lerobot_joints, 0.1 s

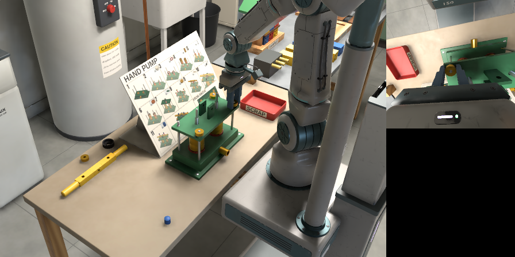R joints 32 -1 16 139 0 43 167, 340 -82 159, -1 0 -100, 5 100 0, 27. Torso joints 505. Base. Camera -292 920 965, 49 -62 -61, -78 -63 0
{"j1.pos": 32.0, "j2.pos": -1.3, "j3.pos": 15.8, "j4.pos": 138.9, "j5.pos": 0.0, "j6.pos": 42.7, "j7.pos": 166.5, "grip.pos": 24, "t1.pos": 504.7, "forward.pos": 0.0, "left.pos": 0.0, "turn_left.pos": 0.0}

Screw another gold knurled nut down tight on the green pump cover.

{"j1.pos": 32.0, "j2.pos": -1.3, "j3.pos": 15.8, "j4.pos": 138.9, "j5.pos": 0.0, "j6.pos": 42.7, "j7.pos": 168.0, "grip.pos": 19, "t1.pos": 504.7, "forward.pos": 0.0, "left.pos": 0.1, "turn_left.pos": 0.0}
